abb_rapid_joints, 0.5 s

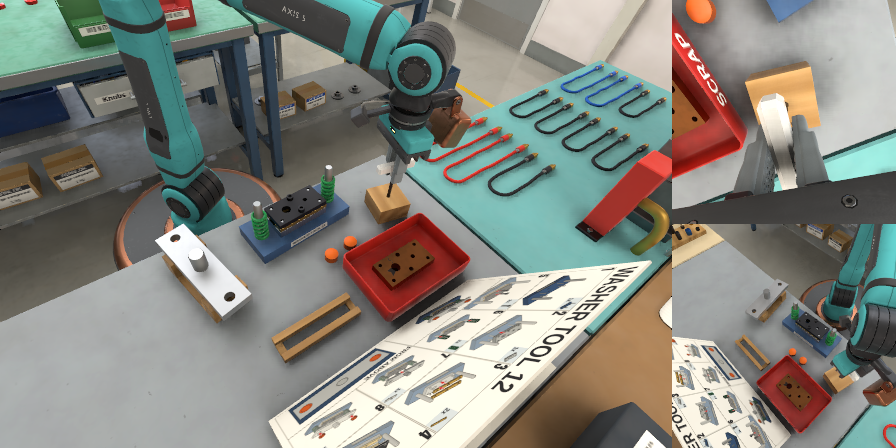R joints -35 -3 103 0 80 -46, 526 326 107, 0 0 -100, -99 16 0, 15. Camera 892 -63 575, -51 37 -77, 52 85 6
MoveAbsJ [-35.0,-2.6,102.8,-0.1,79.6,-45.6], vmax, fine, tool0;
g_MoveTo 15.3;

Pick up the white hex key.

MoveAbsJ [-35.1,-2.7,100.1,0.0,82.5,-45.6], vmax, fine, tool0;
g_MoveTo 0.0;
